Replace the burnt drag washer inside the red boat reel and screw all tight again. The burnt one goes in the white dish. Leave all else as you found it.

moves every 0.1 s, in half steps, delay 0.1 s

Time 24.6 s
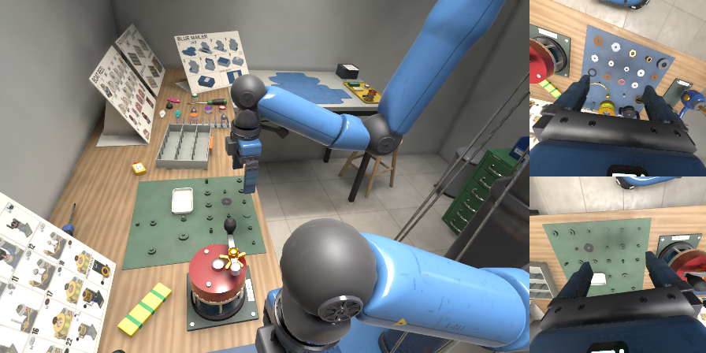C538 R497620395500600500534500406094e575579396 L517609283500600500534500406094e593573291

hold
R500496500 L500496500
R500486500e500486500 L500486500e500486500
R500478500e500478500 L500480500e500478500
R500484500e500482500 L501484502e500482500
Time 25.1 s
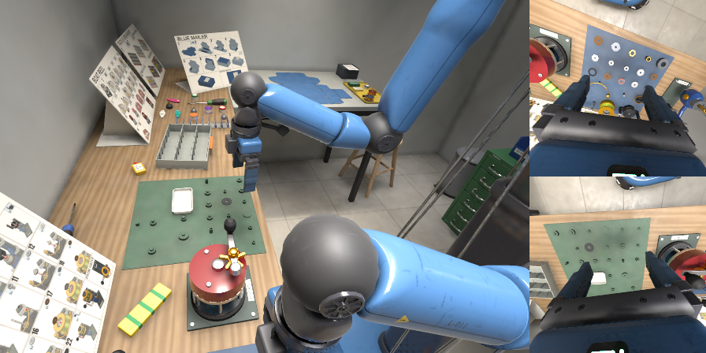C538 R497617395500600500534500406094e575578396 L517607283500600500534500406094e593572291

hold
hold
hold
hold
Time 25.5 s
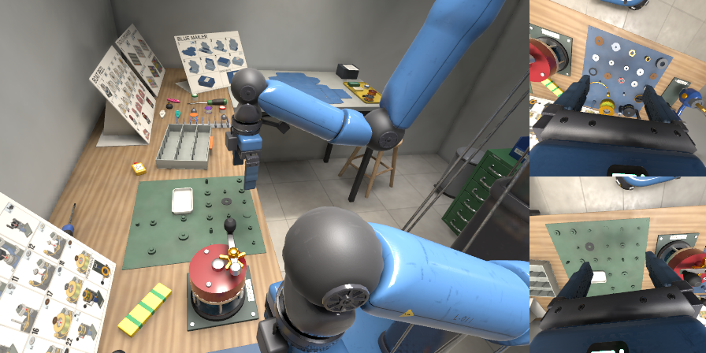C538 R497616395500600500534500406094e575576396 L517606283500600500534500406094e593570291

R516500513500500500460 L523504500
R534500529500500500460 L548508503
R552498546500500500460 L575516507
R562496558 L591522509
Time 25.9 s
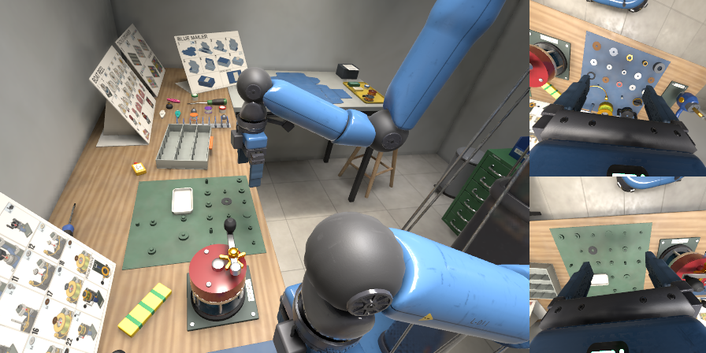C538 R501617400500600500534500406086e578577396 L524607283500600500534500406094e598572291

R567498562500500500467 L597522510
R566500560 L595518506
R566500560 L593512508
R564500561 L593508508
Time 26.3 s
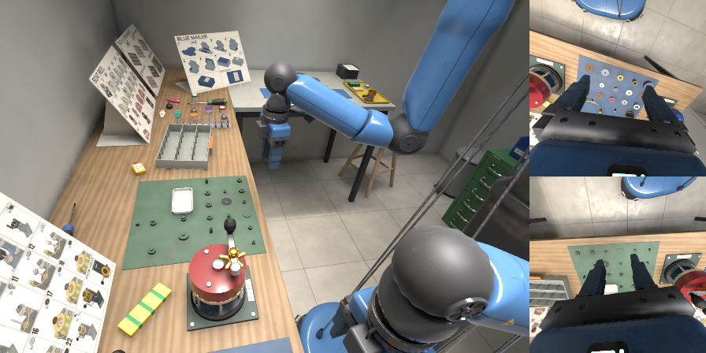C538 R516616413500600499534499406046e590578397 L545612285500600500534500406094e618577293

R563500560 L593504508
R564500561 L593500508
R564500561 L595504506
R560500557 L596510508
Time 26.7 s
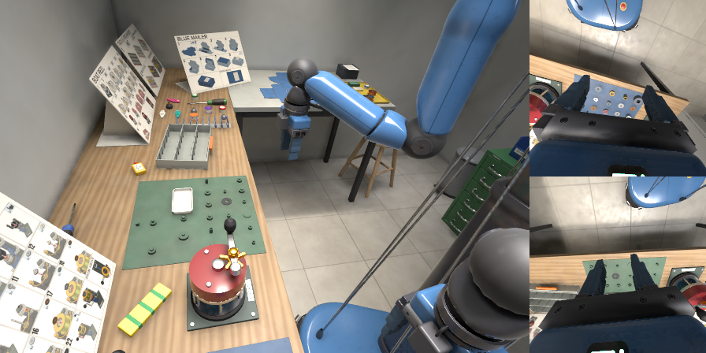C538 R530616426500600499534499406046e599578394 L566612287500600500534500406094e639578295

R545500544 L594512509
R530500528 L593512508
R513500513 L593514508
L593514508
